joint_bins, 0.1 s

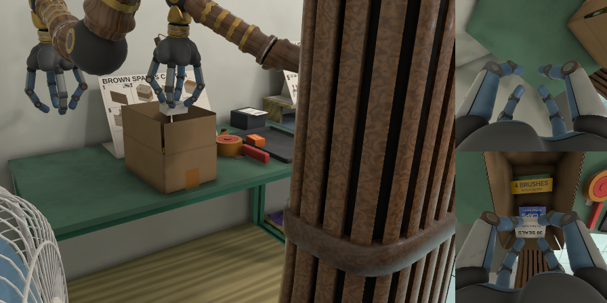R joints -18 10 -15 109 0 -112 168, 545 26 1053, 12 3 -99, -71 -70 -10, 52, tips 0 -35 177, 35 -3 178, -3 37 177, -38 3 177. L joints 25 29 -29 82 15 -103 91, 744 293 1033, 7 -2 -100, -9 -100 1, 50, tips 0 35 179, 35 0 179, 0 -35 179, -35 0 179. Torso joints 628. Base. Camera -439 622 1296, 73 -59 -33, -63 -78 1

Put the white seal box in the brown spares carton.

128 129 129 115 130 134 128 49 128 128 128 128 128 128 128 128 128 128 128 128 128 128 128 128 128 128 128 66 128 128 128 128 128 128 128 128 128 128 128 128 128 128 128 128
